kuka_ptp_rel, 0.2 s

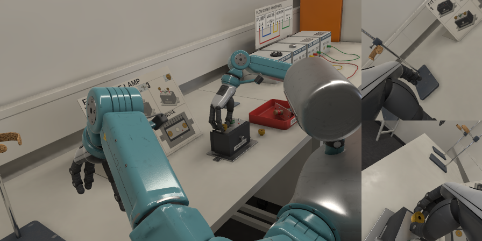R joints 125 45 -86 81 125 -81 -41, 573 -191 107, 0 1 -100, 16 99 0, 15, tips 16 32 124, 24 63 125, 6 62 124. L joints 38 119 17 107 117 -81 23, 430 398 232, 0 0 -100, -100 0 0, 96, tips 15 12 123, 21 -106 124, 4 -106 125. Torso joints 140. Base. Camera -79 705 603, 63 -67 -39, -75 -65 -10

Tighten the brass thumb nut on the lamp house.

R: PTP_REL {A1 5.10, A2 4.20, A3 -5.21, A4 11.13, A5 -10.90, A6 9.58, A7 26.96}
R: GRIP(0.3)
R: SET_thumb({thumb_x -0.4, thumb_y -1.7, thumb_z 1.7})
R: SET_middle({middle_x 0.5, middle_y 1.2, middle_z 1.5})
L: PTP_REL {A1 -0.43, A2 0.05, A3 0.01, A4 -0.12, A5 -0.06, A6 0.26, A7 -0.07}
